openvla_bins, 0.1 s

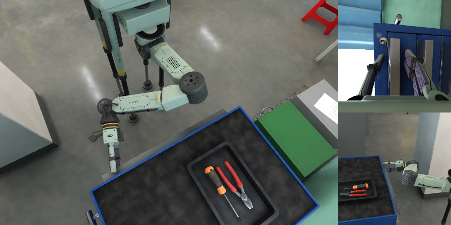R -212 215 759, 16 96 -23, -15 26 95, 52. Camera 1710, 6 -41 -91

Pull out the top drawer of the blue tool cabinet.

129 132 127 128 128 128 110
